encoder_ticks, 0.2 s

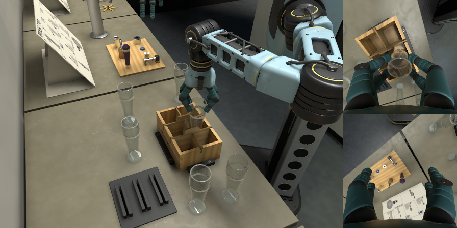R joints 103 11 -88 58 99 -101 -42, 557 -55 1083, 0 0 -100, 0 100 0, 112, tips 19 -66 131, 19 66 131, -19 66 131, -19 -66 131. L joints 72 94 -72 137 92 -89 52, 319 321 956, -1 -1 -100, -99 -14 2, 32, tips 19 23 131, 19 -25 131, -19 -26 131, -19 25 131. Torso joints 688. Camera 265 959 1486, 16 -73 -67, -98 -21 0
3225,2168,1050,2705,3171,898,1573,112,19,-66,131,19,66,131,-19,66,131,-19,-66,131,2862,3120,1231,3611,3091,1036,2635,32,19,23,131,19,-25,131,-19,-26,131,-19,25,131,688

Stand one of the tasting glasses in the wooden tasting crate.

3226,2170,1051,2707,3171,897,1574,112,19,-66,131,19,66,131,-19,66,131,-19,-66,131,2887,3118,1260,3610,3129,998,2637,37,19,26,131,19,-28,131,-19,-29,131,-19,28,131,688
